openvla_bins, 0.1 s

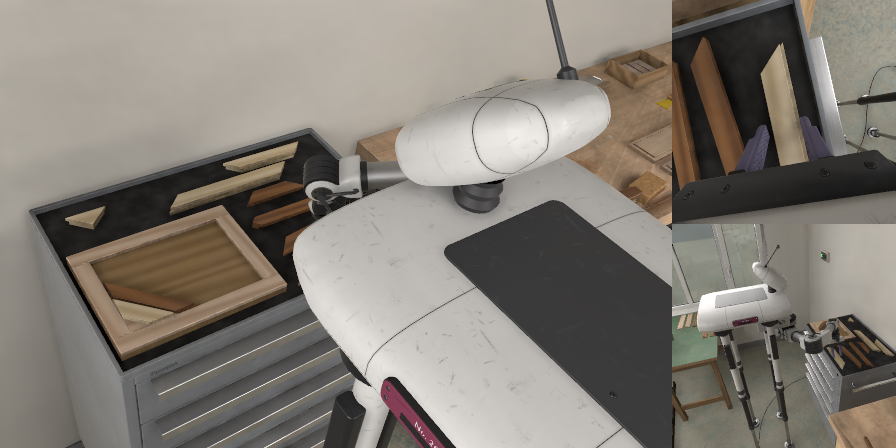R 17 47 1381, 18 56 80, 57 60 -55, 44. Base. Camera 978, 12 -74 -67

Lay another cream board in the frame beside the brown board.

128 128 128 128 128 128 102 128 128 128
